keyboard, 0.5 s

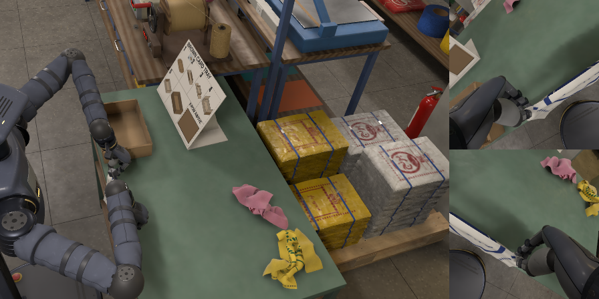R -181 1342 910, -31 94 -11, 87 33 36, 0, tips 15 36 125, 26 47 125, 8 50 125, -10 43 56, -22 42 51. L -264 1339 1129, -31 94 -15, -89 -34 -30, 0, tips 14 -36 125, 20 -50 126, 2 -47 125, -10 -43 56, -22 -42 51. Base. Camera 2270, 8 72 69, 99 -11 0

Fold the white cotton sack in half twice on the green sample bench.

R> d83 f34 w32 i5 l12 L> d82 f34 w32 i5 l12
